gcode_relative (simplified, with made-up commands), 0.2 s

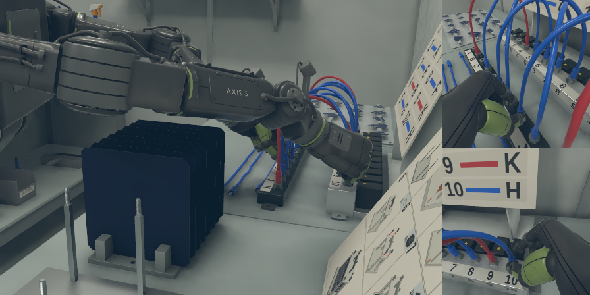R 717 -120 82, 23 62 -75, 93 -37 -2, 0, tips 15 37 123, 17 56 125, 7 45 63, -10 43 56, -22 41 51. L 612 0 57, 49 -29 -82, -53 -85 -2, 0, tips 15 -39 124, 16 -58 126, 7 -45 63, -10 -43 56, -22 -42 51. Base. Camera 475 -964 391, 1 95 -31, 100 0 2

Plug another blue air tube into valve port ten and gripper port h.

T1 G91 G1 X0.1 Y-0.1 Z2.2 A0.0 B0.0 C0.0 S0.4
T2 G91 G1 X0.3 Y0.9 Z1.3
T2 M100 (thumb) -1.1 6.7 4.6
T2 M100 (index) -2.1 -5.8 5.9
T2 M100 (middle) 0.0 0.0 -1.1
